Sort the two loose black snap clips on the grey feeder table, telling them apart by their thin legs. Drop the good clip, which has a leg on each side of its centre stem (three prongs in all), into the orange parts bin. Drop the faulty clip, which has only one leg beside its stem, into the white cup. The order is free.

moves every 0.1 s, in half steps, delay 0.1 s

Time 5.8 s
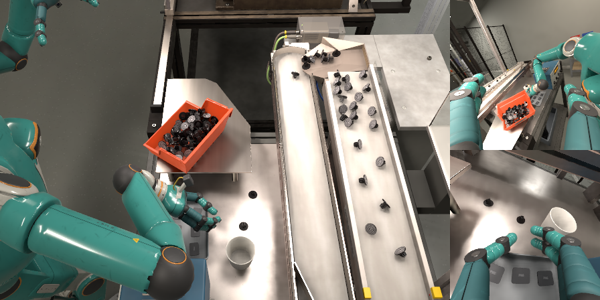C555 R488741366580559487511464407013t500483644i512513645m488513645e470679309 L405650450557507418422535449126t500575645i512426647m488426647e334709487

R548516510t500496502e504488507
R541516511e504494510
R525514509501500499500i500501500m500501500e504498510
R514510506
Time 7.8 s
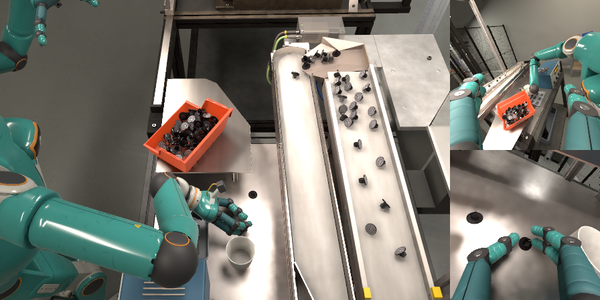C555 R505750367581557488511464407014t500485645i512515647m488515647e472674314 L405650450557507418422535449126t500575645i512426647m488426647e334709487

Rt500503501i500495500m500495500
Rt500504501i500495500m500495500
Rt500505500i500495500m500495500
Rt500505500i500495500m500494500
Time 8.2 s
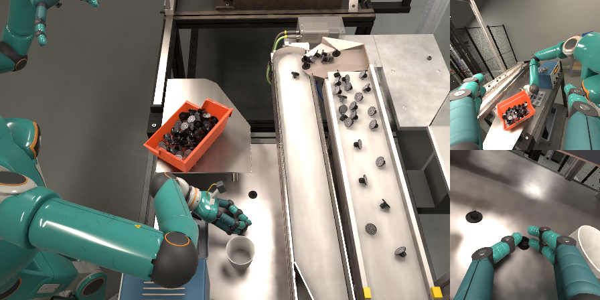C555 R505750367581557488511464407006t500488646i512511647m488512647e472674314 L405650450557507418422535449126t500575645i512426647m488426647e334709487

Rt500501500i500495500m500499500
Rt500502499i500499500m500497499
Rt500505497i500498498m500495497
R500494500500498500500
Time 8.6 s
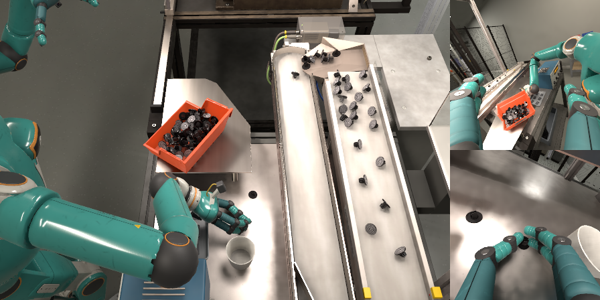C555 R505750367581557488511464407003t500489646i512506647m488511648e472674314 L405650450557507418422535449126t500575645i512426647m488426647e334709487

R499484501t500506498i500498499m500494498
R498468504500496500500t500504499
R497456506500492500500i500500501
R496456504500492500500t500503499
